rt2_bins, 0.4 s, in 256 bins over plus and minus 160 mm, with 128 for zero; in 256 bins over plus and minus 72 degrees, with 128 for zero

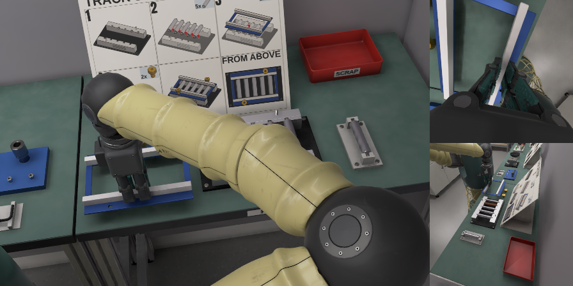R 440 53 907, -1 0 -100, -53 -85 1, 12. Camera 219 -543 1700, 38 55 -74, 77 -63 -7

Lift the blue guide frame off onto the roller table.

0 128 127 112 128 128 128 254
